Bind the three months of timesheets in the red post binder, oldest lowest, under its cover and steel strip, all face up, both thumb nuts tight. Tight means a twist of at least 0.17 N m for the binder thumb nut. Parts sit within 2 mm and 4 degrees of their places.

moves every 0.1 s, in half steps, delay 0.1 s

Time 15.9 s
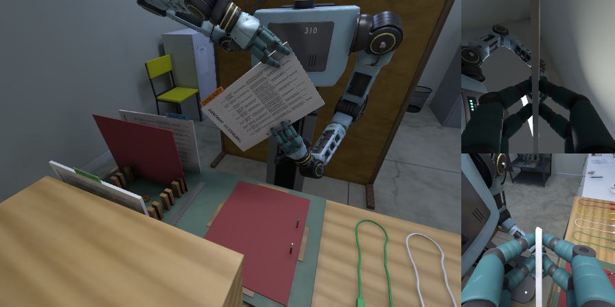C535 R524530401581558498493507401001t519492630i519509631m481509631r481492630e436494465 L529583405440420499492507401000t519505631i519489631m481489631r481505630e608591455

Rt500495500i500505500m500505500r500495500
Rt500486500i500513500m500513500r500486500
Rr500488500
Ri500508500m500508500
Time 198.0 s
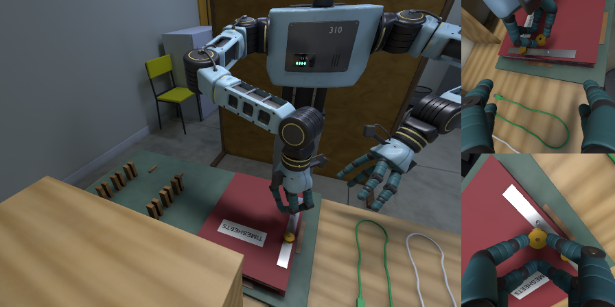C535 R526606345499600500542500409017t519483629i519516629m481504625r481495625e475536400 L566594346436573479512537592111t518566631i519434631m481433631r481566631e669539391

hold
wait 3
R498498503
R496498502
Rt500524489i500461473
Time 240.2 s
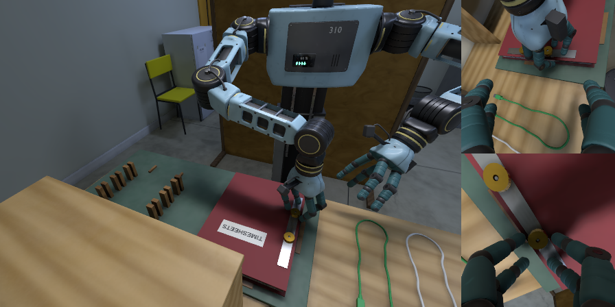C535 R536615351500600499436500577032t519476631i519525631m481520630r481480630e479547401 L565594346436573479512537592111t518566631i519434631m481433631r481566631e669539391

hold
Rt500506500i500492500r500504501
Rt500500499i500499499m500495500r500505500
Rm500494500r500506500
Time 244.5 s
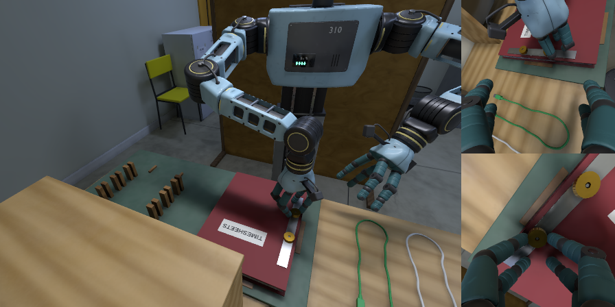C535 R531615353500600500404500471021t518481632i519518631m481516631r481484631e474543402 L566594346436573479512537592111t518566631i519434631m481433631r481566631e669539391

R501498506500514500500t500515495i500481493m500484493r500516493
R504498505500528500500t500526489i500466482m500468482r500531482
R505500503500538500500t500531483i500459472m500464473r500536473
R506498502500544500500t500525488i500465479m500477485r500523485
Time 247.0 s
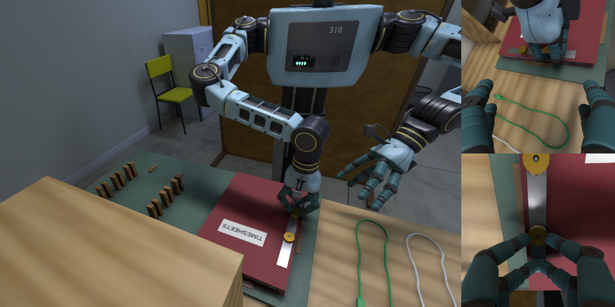C535 R535615353500600500409500542016t519484630i519516630m481505627r481495627e477546402 L566594346436573479512537592111t518566631i519434631m481433631r481566631e669539391

R501498496498548499500
R503498492499566502500
R503498492499570502500t500522490i500468481m500478485r500522485
R499498494499552502500t500508497i500488495m500492496r500508496
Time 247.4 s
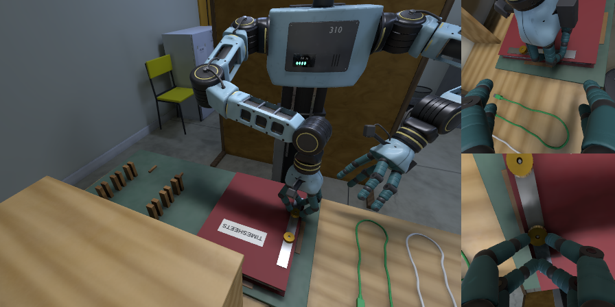C535 R536615353500600500422500562016t519484630i519516630m481505627r481495627e478546402 L566594346436573479512537592111t518566631i519434631m481433631r481566631e669539391

Rt500499500i500501500m500501500r500499500
Rt500497500i500503500m500503500r500497500
R496498499500506500500t500496500i500505500m500505500r500495500
Rt501496500i500506500m500511502r500490502
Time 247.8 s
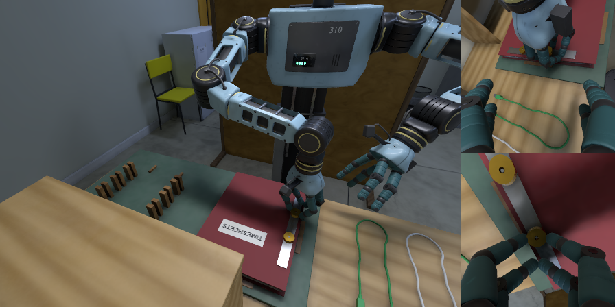C535 R536615352500600500434500575023t518479631i519518630m481508627r481492627e479547401 L566594346436573479512537592111t518566631i519434631m481433631r481566631e669539391

Rt501496500i500504500m500512503r500488503
Rm500511503r500489503
R499498504498492499500t500501500
R494498508498454499500m500504501r500496501
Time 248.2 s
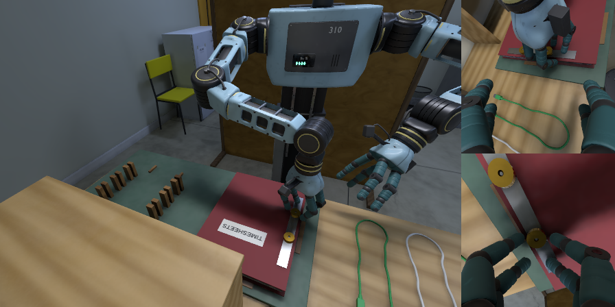C535 R536615352500600500435500576031t519475631i519523630m481519630r481481630e479547401 L565594346436573479512537592111t518566631i519434631m481433631r481566631e669539391

R486500512500410500500i500500501
R480500510500376500500m500502501r500498501
R476500510500360500500
R475498504500354500500
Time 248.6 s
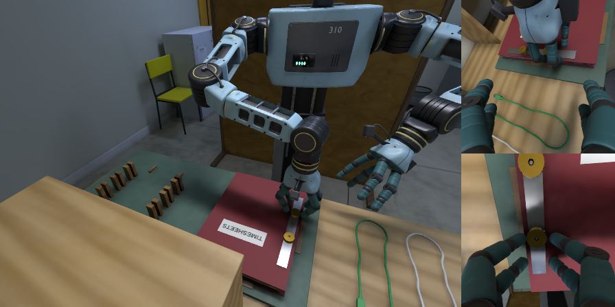C535 R534615353500600500407500537030t519477631i519523631m481522631r481478631e477546402 L565594346436573479512537592111t518566631i519434631m481433631r481566631e669539391

R476498503500352500500
R476498495500352500500
R479498492500358500500
R485500494500396500500
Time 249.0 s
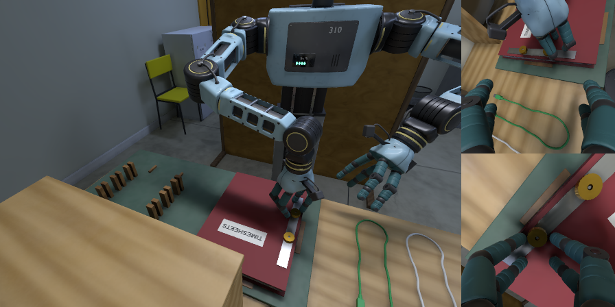C535 R530615353500600500410500457029t519477631i519523631m481523631r481477631e474543402 L565594346436573479512537592111t518566631i519434631m481433631r481566631e669539391

Rt500505500i500494500m500493500r500506500
Rt500511500m500489500r500511500
Ri500494500m500494500r500505500
Rt500499500i500499500m500494500r500506500
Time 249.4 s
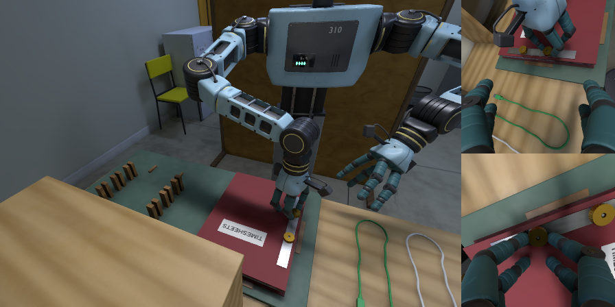C535 R529615352500600500430500429021t519482632i519520632m481516631r481483631e474542402 L565594346436573479512537592111t518566631i519434631m481433631r481566631e669539391

Rt500506497i500488496m500491497r500508497
Rt500517491i500471486m500475487r500524487
Rt500528485i500460475m500465475r500535476
Rt500530483i500458471m500469475r500532476
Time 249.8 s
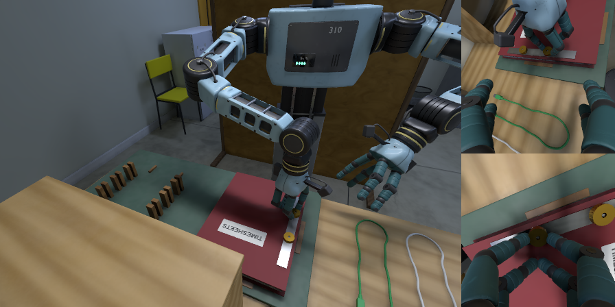C535 R529615352500600500430500428018t519483630i519517631m481505628r481494627e474542402 L565594346436573479512537592111t518566631i519434631m481433631r481566631e669539391

Rt500529484m500471477
Rr500529478
R502496501500502500500t500528485
R503496502500518500500
R507496505500538500500
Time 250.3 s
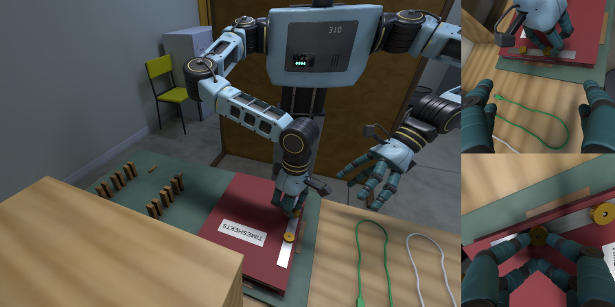C535 R529615352500600500430500429016t519484630i519517631m481504627r481495627e474542402 L565594346436573479512537592111t518566631i519434631m481433631r481566631e669539391

R508498506500554500500
R508498506498560499500
R509496504498562499500
R509496504498560499500
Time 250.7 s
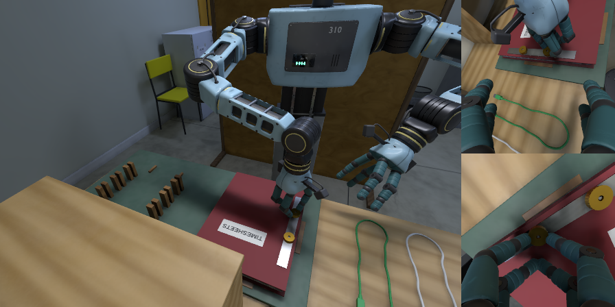C535 R530615353500600500413500451016t519484630i519517631m481504627r481495627e474543402 L565594346436573479512537592111t518566631i519434631m481433631r481566631e669539391

R506496502500544500500
R502498501500526500500
R500498500
hold
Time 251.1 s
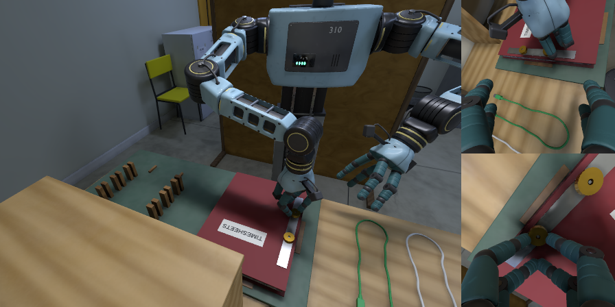C535 R531615353500600500404500471016t519484630i519516631m481504627r481495627e474543402 L566594346436573479512537592111t518566631i519434631m481433631r481566631e669539391

hold
hold
R502496501498520499500
R504496501498538499500
R506498502498552499500
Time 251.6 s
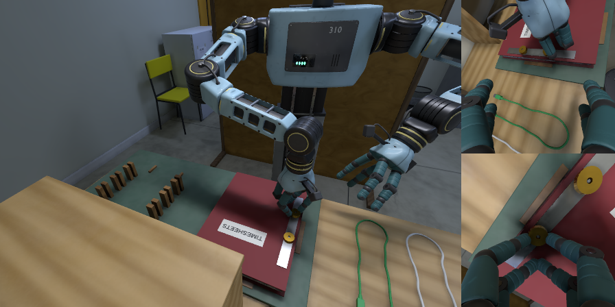C535 R531615353500600500403500474016t519484630i519516631m481504627r481495627e474544402 L566594346436573479512537592111t518566631i519434631m481433631r481566631e669539391

R507498500500558500500
R507496500499560502500
R508496499499562502500
R507498497497562500500
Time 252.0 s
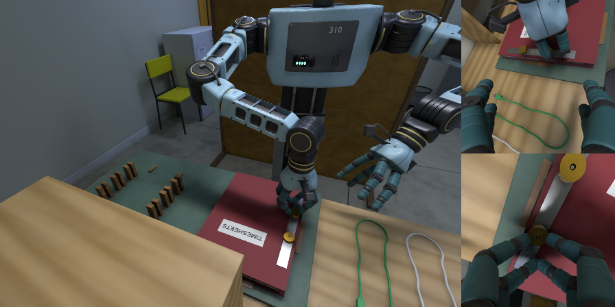C535 R533615354500600500400500503016t519484630i519516631m481504627r481495627e475545402 L566594346436573479512537592111t518566631i519434631m481433631r481566631e669539391

R504498498498558499500
R501498498498542499500
hold
hold
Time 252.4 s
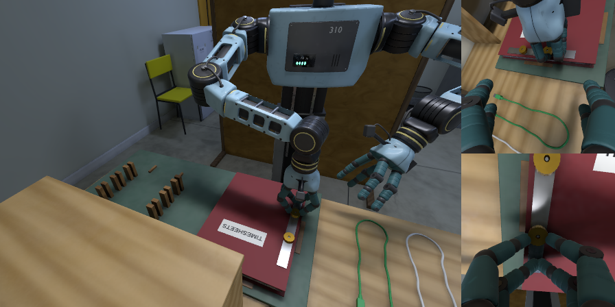C535 R534615353500600500406500533016t518484630i519516631m481504627r481495627e477546402 L566594346436573479512537592111t518566631i519434631m481433631r481566631e669539391

hold
R496496499500504500500
hold
hold
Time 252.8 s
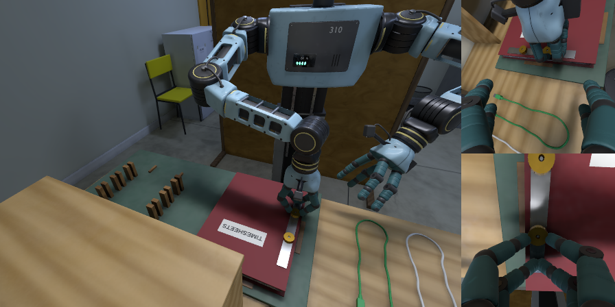C535 R535615353500600500407500537016t518484630i519516631m481504627r481495627e477546402 L566594346436573479512537592111t518566631i519434631m481433631r481566631e669539391

hold
hold
R497498498497520500500
R500498497497538500500
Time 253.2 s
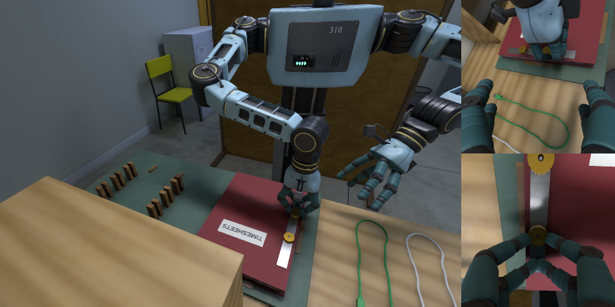C535 R535615353500600500407500537016t518484630i519516631m481504627r481495627e477546402 L566594346436573479512537592111t518566631i519434631m481433631r481566631e669539391

R501498496499552502500
R501496496500558500500
R502496494500560500500
R499498494498558499500
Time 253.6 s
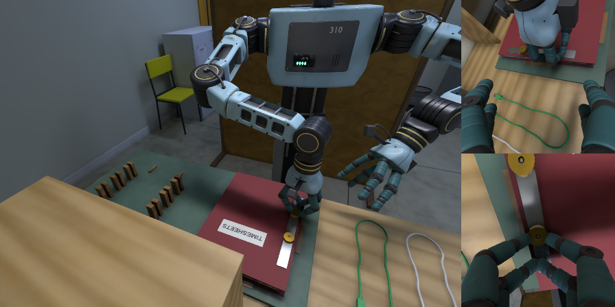C535 R536615353500600500420500560016t518484630i519516631m481504627r481495627e478547402 L566594346435573479512537592111t518566631i519434631m481433631r481566631e669539391

R498498496497542500500
hold
hold
hold
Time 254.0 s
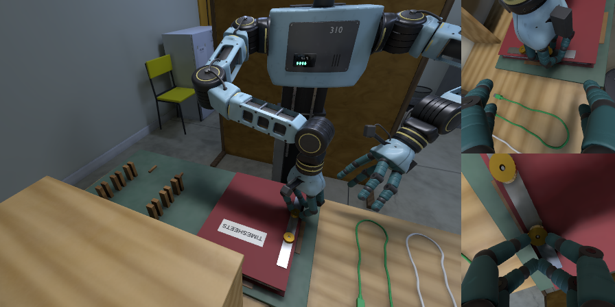C535 R537615352500600500435500576016t518484630i519516631m481504627r481495627e479547401 L566594346435573479512537592111t518566631i519434631m481433631r481566631e669539391

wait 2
R492496501500502500500t500515494i499477489m500484491r500516491
R492496501500494500500t500499500i500501500m500499500r500499500
R487498505500454500500t500498500i500502500m500502500r500498500
R483498507500406500500t500497500i500504500m500504500r500496500
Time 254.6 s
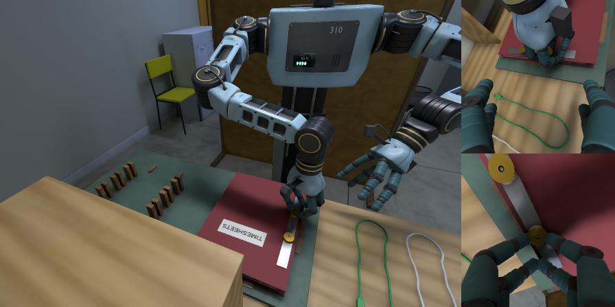C535 R537615352500600500435500576018t518482630i519517631m481505628r481494627e479547401 L566594346435573479512537592111t518566631i519434631m481433631r481566631e669539391

R479498509500370500500t500496500i500505500m500511501r500491501
R477498508499352502500t501495500i500505500m500512502r500489502
R477498505499346502500i500503500m500512503r500489503
R476498503500344500500t501500500m500508502
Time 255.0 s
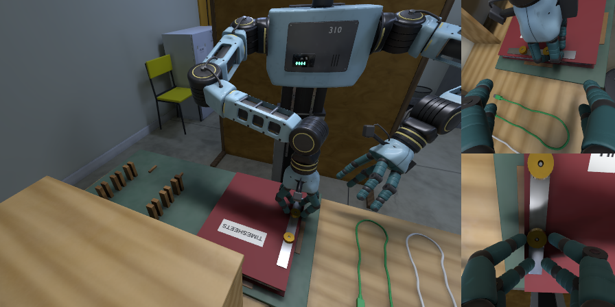C535 R533615353500600500403500526028t518477631i519522631m481514629r481486628e476545402 L565594346436573479512537592111t518566631i519434631m481433631r481566631e669539391

R478498496502344501500t500502500m500505501r500495501
R479498492500352500500m500503501r500497501
R485500494500392500500
Rt500505500i500494500m500495500r500505500
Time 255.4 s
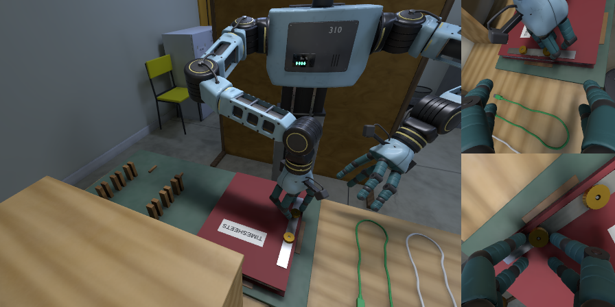C535 R530615352500600500418500443029t519477631i519523631m481521631r481478631e474543402 L565594346436573479512537592111t518566631i519434631m481433631r481566631e669539391

Rt500504500i500496499m500496499r500504499
R499498502500492500500t500511497i500482494m500482494r500518494
Rt500520491i500468484m500469484r500531484
Rt500526486i500459474m500463475r500537475
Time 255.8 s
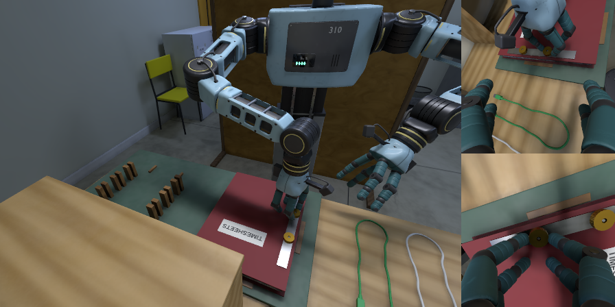C535 R529615351500600500435500424021t519482630i519519630m481516630r481484630e474542402 L565594346436573479512537592111t518566631i519434631m481433631r481566631e669539391

Rm500474482r500526482
Rt500526486i500459473m500473481r500527481
Rr500526482
R500498503500504500500
R504498505500522500500
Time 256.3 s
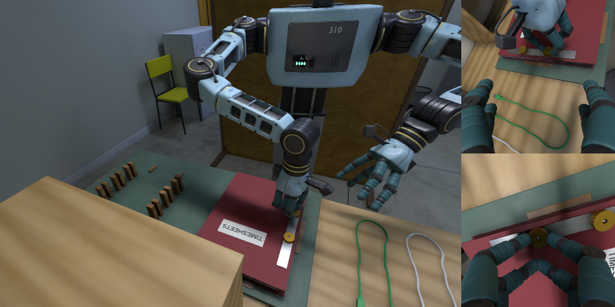C535 R529615351500600500436500424017t519484629i519518630m481505626r481495626e474542402 L565594346436573479512537592111t518566631i519434631m481433631r481566631e669539391

R504498508500542500500
R507498507500558500500
R509498509500564500500
R509498509498568499500
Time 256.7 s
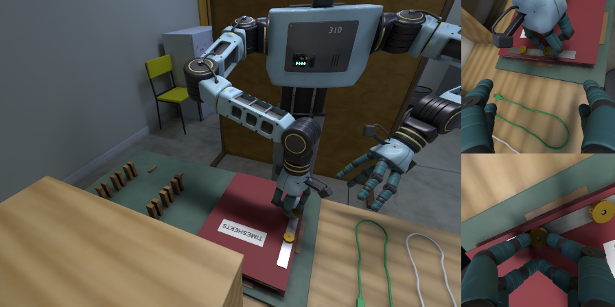C535 R530615352500600500423500436017t519484629i519518630m481504626r481495626e474542402 L565594346436573479512537592111t518566631i519434631m481433631r481566631e669539391

R510498507498568499500
R510498507498568499500
R508498506500564500500
R507498505500548500500
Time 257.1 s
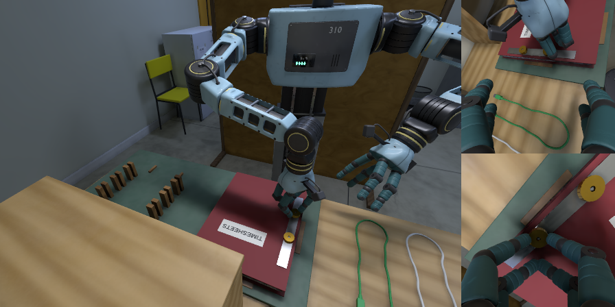C535 R531615353500600499405499469017t519484629i519518630m481504626r481495626e475543402 L565594346436573479512537592111t518566631i519434631m481433631r481566631e669539391

hold
hold
hold
hold
